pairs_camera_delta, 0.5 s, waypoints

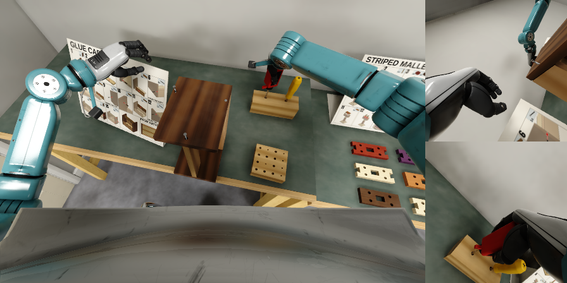R 212 -242 684, 8 42 90, 20 -90 40, 33, tips -5 22 121, 20 66 124, 6 74 126. L -196 -220 521, 42 -25 87, -62 62 48, 21, tips 15 -29 124, 21 -64 126, 4 -65 125. Base. Head 0 62. Camera 1478, 0 -47 -88

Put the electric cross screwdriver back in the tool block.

R: position x=+0 y=+11 z=+21 rotation rx=+0.1 ry=-0.1 rz=+0.0 grip=-15 thumb thumb_x=+10 thumb_y=+25 thumb_z=-5 index index_x=-1 index_y=-11 index_z=-3 middle middle_x=+0 middle_y=-9 middle_z=-3 | L: position x=+0 y=+0 z=-1 grip=+1 thumb thumb_x=+0 thumb_y=+1 thumb_z=+0 index index_x=+0 index_y=+0 index_z=+0 middle middle_x=+0 middle_y=+0 middle_z=+0 | base forward=+0 left=+0 turn_left=+0.0
